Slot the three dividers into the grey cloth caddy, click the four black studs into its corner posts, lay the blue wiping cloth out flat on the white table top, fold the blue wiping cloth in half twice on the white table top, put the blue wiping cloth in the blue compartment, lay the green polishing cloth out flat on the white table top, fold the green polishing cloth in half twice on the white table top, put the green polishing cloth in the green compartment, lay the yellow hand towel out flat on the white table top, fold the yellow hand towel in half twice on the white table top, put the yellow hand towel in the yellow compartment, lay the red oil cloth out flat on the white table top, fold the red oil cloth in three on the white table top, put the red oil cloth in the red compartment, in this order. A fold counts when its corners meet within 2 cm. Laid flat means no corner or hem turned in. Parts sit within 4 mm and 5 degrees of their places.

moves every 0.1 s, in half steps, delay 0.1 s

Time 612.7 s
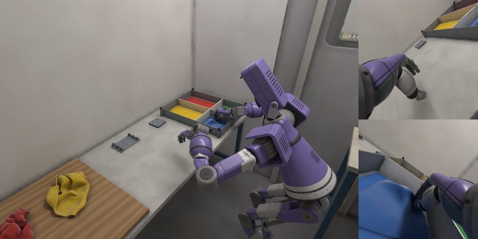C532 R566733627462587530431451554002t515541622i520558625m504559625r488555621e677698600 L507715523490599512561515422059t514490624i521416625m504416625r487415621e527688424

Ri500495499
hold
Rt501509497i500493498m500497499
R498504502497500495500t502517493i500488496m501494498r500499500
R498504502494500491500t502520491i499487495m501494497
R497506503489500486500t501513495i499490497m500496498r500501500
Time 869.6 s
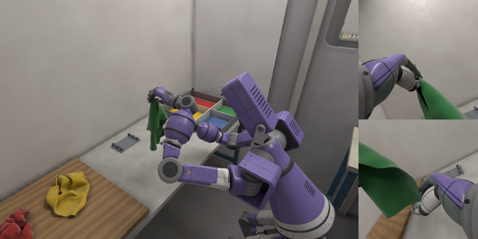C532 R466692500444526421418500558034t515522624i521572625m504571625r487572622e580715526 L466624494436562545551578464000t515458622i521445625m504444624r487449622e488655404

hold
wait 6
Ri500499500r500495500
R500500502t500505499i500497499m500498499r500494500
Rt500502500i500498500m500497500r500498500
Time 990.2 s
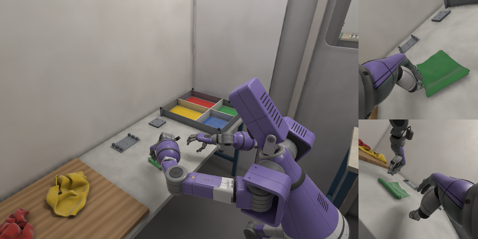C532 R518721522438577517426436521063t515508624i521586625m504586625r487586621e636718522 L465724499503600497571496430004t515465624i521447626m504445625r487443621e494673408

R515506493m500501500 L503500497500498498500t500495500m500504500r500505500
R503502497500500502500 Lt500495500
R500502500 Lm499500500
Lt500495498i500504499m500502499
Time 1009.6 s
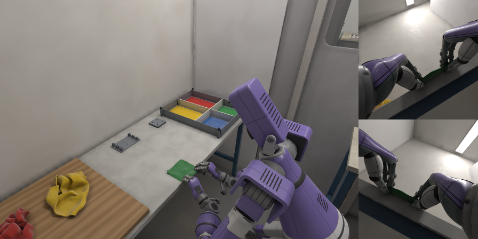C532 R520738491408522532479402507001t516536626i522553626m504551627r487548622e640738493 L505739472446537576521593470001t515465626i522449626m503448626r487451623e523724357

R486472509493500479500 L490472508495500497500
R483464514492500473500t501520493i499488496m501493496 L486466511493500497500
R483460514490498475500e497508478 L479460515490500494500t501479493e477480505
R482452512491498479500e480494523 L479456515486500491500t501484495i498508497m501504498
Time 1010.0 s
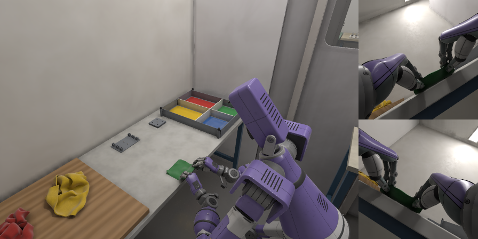C532 R517732493413539530463408513001t516535626i522552626m504551627r487548622e642739489 L503733474447541574524591466001t515466626i522450626m504449626r487451623e521722357

R477450517493498477500t500519494i498491497m500493497 L475452518481502488500t500487497i499506498m501503499
R471446525492496471500t500518495 L470446523478504484500
R465442528491496467500t500519494 L469442525476504483500t501485496i499507497
R465442528491496467500t501520493i499490496 L468440523473504481500t501484495i499508497m500504498e439434530
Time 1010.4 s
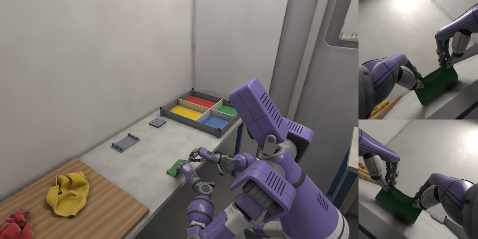C532 R512721497421556526447417518001t515535626i521551626m504550627r487548622e634735501 L497722478453557568532582453002t515466626i522449626m504449626r487452623e513715359

R465438528491496469500t501521493i499489496m501493496 L468438523473504481500t501483494i499510496
R470440529492496471500 L469440527476506485500t501482494i499511496m500505497
R472436533492496473500e438424561 L471436533479508486500t501481493
R475438536493496477500 L471438535479508486500t501480493i498512495m500506497
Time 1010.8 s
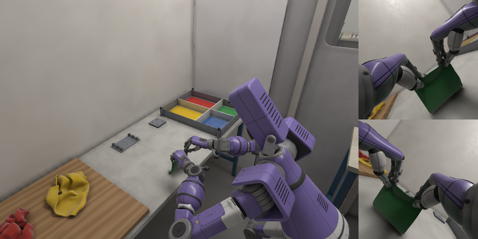C532 R505708503435574520429432520001t516535626i521552626m504550627r487547622e618721519 L490709484463573557539568438001t516465626i522449626m504449626r487452622e501701366

R478440538493496477500 L473438537479508486500
R478438540493498477500 L473438537479506488500
R477436542494498481500 L472436539483504489500i498511496e477432552
R479442544495496489500 L477442542490502492500
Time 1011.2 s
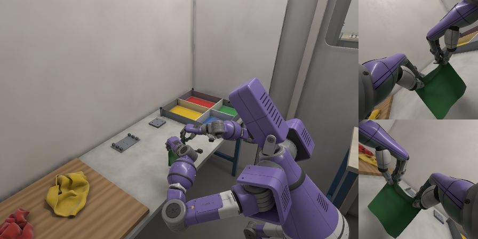C532 R500695511448584515418446521001t516535626i521552626m504550627r487547622e606705528 L485696492473584547540554426001t516465626i522449626m503450626r487452622e493686377

R482444547497496495500 L479442544495500495500
R484444549497496497500e487450515 L481444545495498497500
R483448545497496497500 L483448543
R486462538 L485460534498500498500
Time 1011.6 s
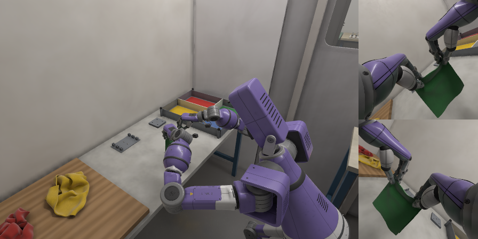C532 R496683520452587511415451519001t516535626i521552626m504550626r487547622e601694532 L482683501476587543541549423001t516465626i522449626m503450626r487452622e491676389

R489476525500500498500 L488476521
R495490513
L496500501500498500500
hold
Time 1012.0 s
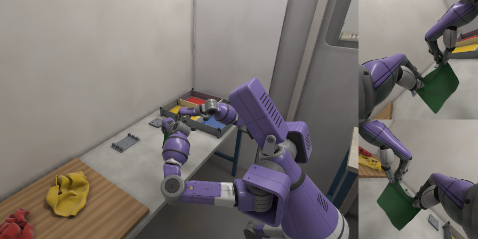C532 R495678524453588510414452518001t516535626i521552626m504550626r487547622e599689533 L480678505477588542541548423001t516465626i522449626m503450626r487452622e491672395

hold
hold
hold
R500502502
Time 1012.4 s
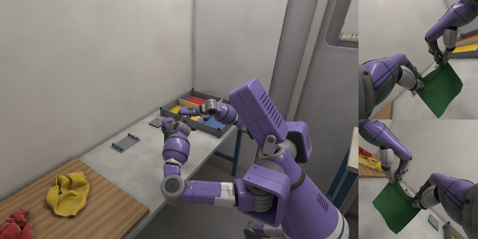C532 R495678524453588510414452518001t516535626i521552626m504550626r487547622e599689533 L480678505477588542542548423001t516465626i522449626m503450626r487452622e491672395

hold
hold
hold
hold
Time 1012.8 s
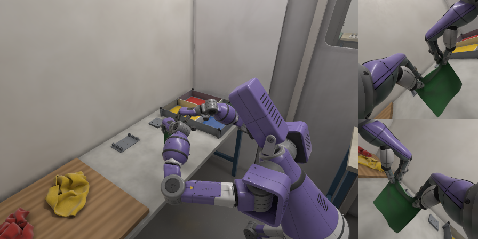C532 R495678524453588510414452518001t516535626i521552626m504550626r487547622e599689533 L480678505477588542542548423001t516465626i522449626m503450626r487452622e491672395

hold
hold
hold
hold
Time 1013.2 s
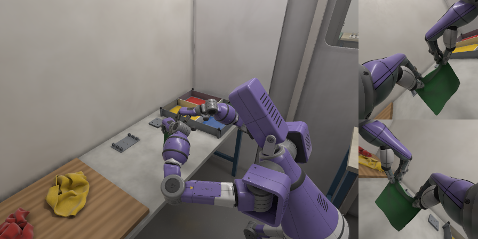C532 R495678524453588510414452518001t516535626i521552626m504550626r487547622e599689533 L480678505477588542542548423001t516465626i522449626m503450626r487452622e491672395

hold
hold
hold
hold
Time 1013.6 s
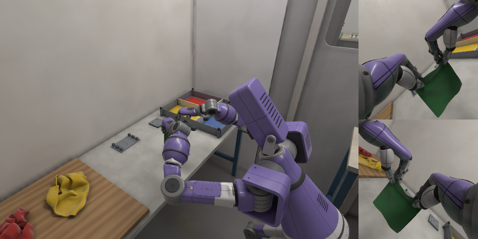C532 R495678524453588510414452518001t516535626i521552626m504550626r487547622e599689533 L480678505477588542542548423001t516465626i522449626m503450626r487452622e491672395

hold
hold
hold
B501498499
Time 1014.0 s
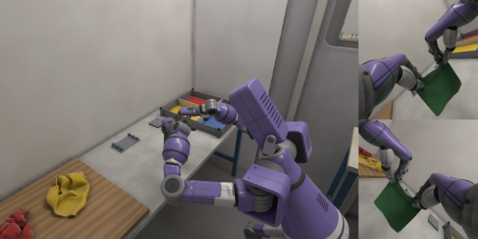C532 R495678524453588510414452518001t516535626i521552626m504550626r487547622e599689533 L480678505477588542542548423001t516465626i522449626m503450626r487452622e491672395

B503495496
B506491493
B508487491
B509484489
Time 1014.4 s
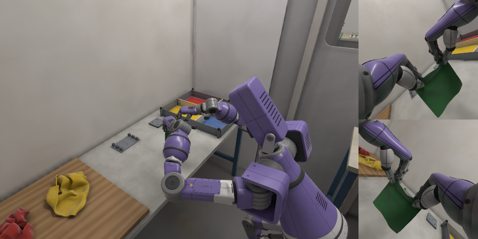C532 R497678529453588511414452519001t516535626i521552626m504550626r487547622e600689535 L482678510477588542540548422001t516465626i522449626m503450626r487452622e491672398

B511481487
B513478485
B515475482
B516473480
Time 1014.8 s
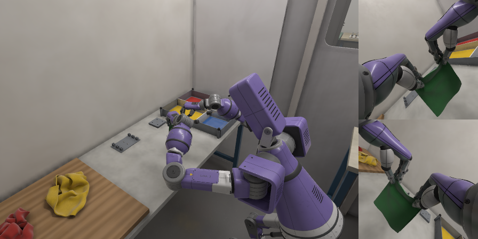C532 R503678544454588513415452523001t516535626i521552626m504550626r487547622e606689545 L487678526479588543537548421001t516465626i522449626m503450626r487452622e492672413

B517470479
B519467478
B520466476
B520465475
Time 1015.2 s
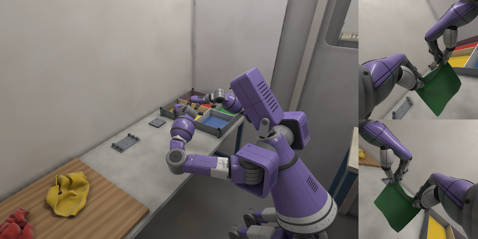C532 R514678567455588516417452528001t516535626i521552626m504550626r487547622e616689560 L497678549482588545532548418001t516465626i522449626m503450626r487452622e494672435

B521463474
B522462473
B522461473
B522460472
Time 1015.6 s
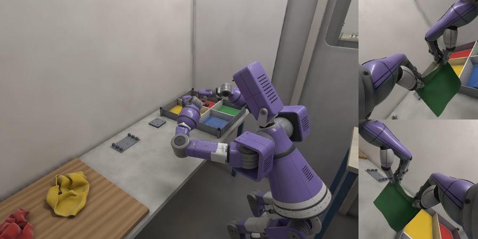C532 R529678593456588520420452535001t516535626i521552626m504550626r487547622e630689578 L511678577486588546525548416001t516465626i522449626m503450626r487452622e499672463

B522461472
B522462472
B522461473
B521463474
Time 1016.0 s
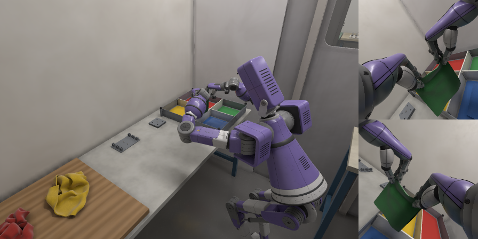C532 R547678619458588523423452542001t516535626i521552626m504550626r487547622e648689596 L528678605490588547518548414001t516465626i522449626m503450626r487452622e506672492

B521463474
B520466476
B520467477
B518469478
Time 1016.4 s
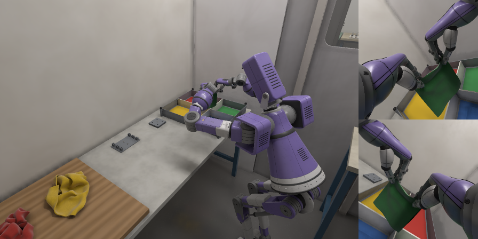C532 R566678641460588526426452548001t516535626i521552626m504550626r487547622e664689611 L545678629493588547511548413001t517465626i522449626m503450626r487452622e515672519

B517471479
B515474482
B513477484
B511480486
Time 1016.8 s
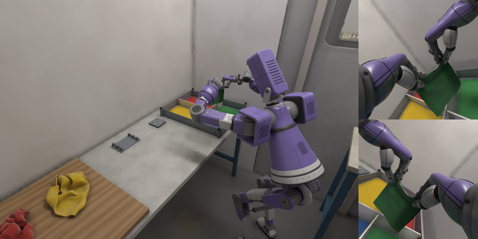C532 R581679658462588529429452552001t515535626i521552626m504550626r487547622e678689622 L560678647496588548506548412001t517465626i522449626m503450626r487452622e524672539

B510483488
B508487490
B506490493
B504494496
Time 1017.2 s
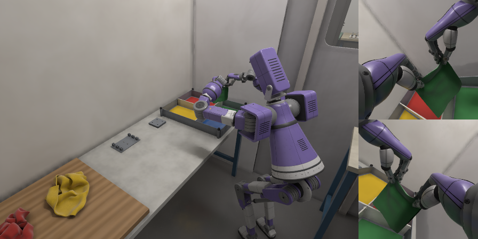C532 R591679667463588530431452555001t515535626i521552626m504550626r487547622e687689628 L569678657498588548503548412001t517465626i522449626m503450626r487452622e530672552

B502497498
hold
hold
hold
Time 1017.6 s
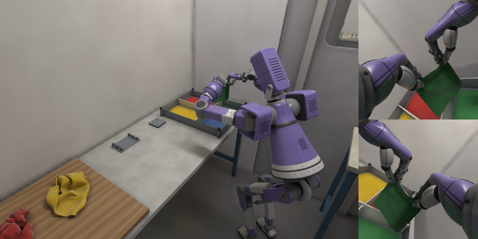C532 R592679669463588530431452555001t515535626i521552626m504550627r487547622e689689629 L571678658498588548502548412001t517465626i522449626m503450626r487452622e531672554

hold
R490502512500496500500 L493502506500496500500
R479504523500492502500 L486506511502492500500
R465508535500486502500 L478510521502486500500
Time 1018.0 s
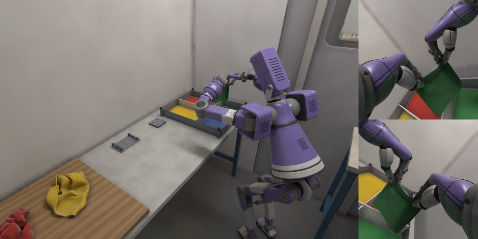C532 R591679670462588529430452553001t515535626i521552626m504550627r487547622e689689629 L570678659497588548504548412001t517465626i522449626m503450626r487452622e531672554

R458514540502484502500 L473514526502482500500t500482494i498510496m501504498
R454514543503482503500t501519494i500490496m500493497 L473516526502482502500t499486496i499508497m501503498
R455512545501482504500t501521493i500489496 L473518525504482501500t499487497i499507498m501503499
R455510545501482504500 L471516525504480501500
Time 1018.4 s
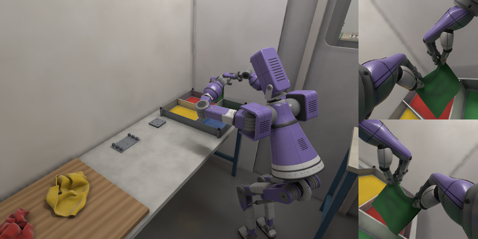C532 R582681679458587525425451544001t515535626i521550626m504551627r487547622e681688630 L564681664491587549515550414001t516466626i522449626m504450626r487452622e533673557

R454512543501482504500 L471516525504480499500
R460522540503482505500i498490496m501492496 L474520522504482499500
R463534535503482505500 L480528519504482501500t500486496
R475544524503490505500 L485540516505488503500e508516507
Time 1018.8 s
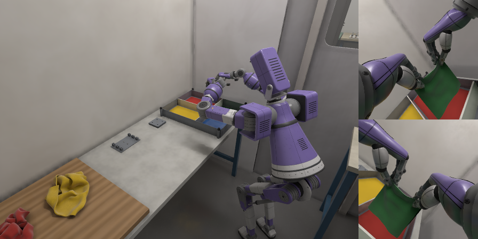C532 R572685687452586519421448532001t516535626i522551626m504551627r487547622e670684630 L558685669484585550527552419001t516466626i521450626m504450626r487452622e536676560

R489548513503498505500 L492546510505496503500
R498554502503500505500t500519494i498490496m500493496 L498550502505500503500
R503554497t500515496i498493497m500494497 L505552495504500501500
R516546488t500514496 L517544486
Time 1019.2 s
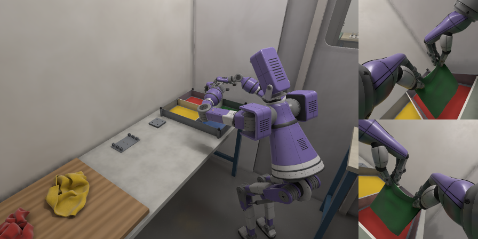C532 R570696690448583519422445529001t516535626i522551626m503551627r487547622e666689628 L556696671481583552529555422001t516466626i521450626m504450626r487452622e537681561

R528530479 L530530479500500500500
R539522473498500498500 L538522475496500499500
R542516470497500497500t500514496e555518498 L539518473
R541514470497500495500t500516495i500491497 L539516471496500499500
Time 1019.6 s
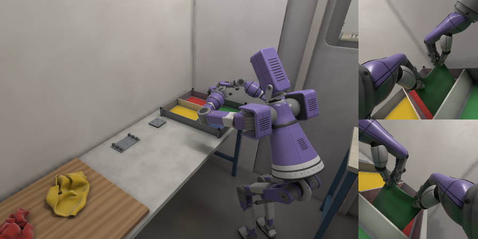C532 R576702685449584519422445530001t515535626i521552626m503551627r487547622e674696627 L563702666481584551529554421001t516466626i521450626m504450626r487452622e538687559

R539518471496500493500t501517495i500490497m501494497 L540522469493500497500
R537524471496498491500t501518494i499489496 L538524469489502496500e502502502
R537524473495498489500t501520494m501493497 L535522472487502497500
R537524473495498487500t501521493i498489496m501492496 L533524474485500495500
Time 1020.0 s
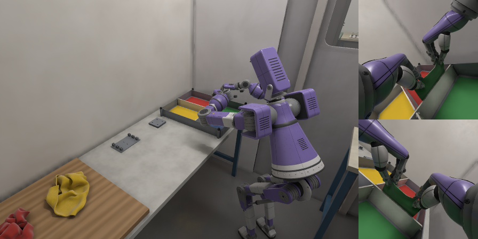C532 R585707679454587517418451531001t516535626i521550626m503551627r487547622e685699626 L571707659483587546530549418001t516466626i521450626m504450626r487452622e538689559

R537526473495498485500i499490496 L535526474485500495500
R528522479495500487500t501522493 L530522479489502496500t500486496
R519516485496500491500 L521518485491502496500
R510510492 L511510493t500485495i499508497
